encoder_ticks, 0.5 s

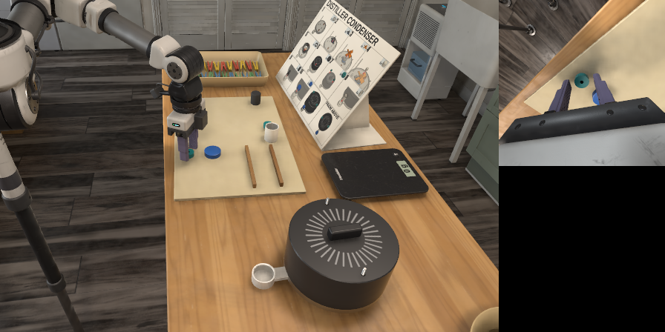R joints -97 100 100 133 89 75 -11, 537 185 32, 0 0 -100, 41 91 0, 42. Torso joints 687. Base. Camera 560 -615 632, 12 77 -63, 99 -12 5
946,3189,3190,3561,3063,2905,1927,42,687,0,0,2048

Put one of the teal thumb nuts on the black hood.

947,3186,3197,3561,3070,2902,1925,2,687,0,0,2048
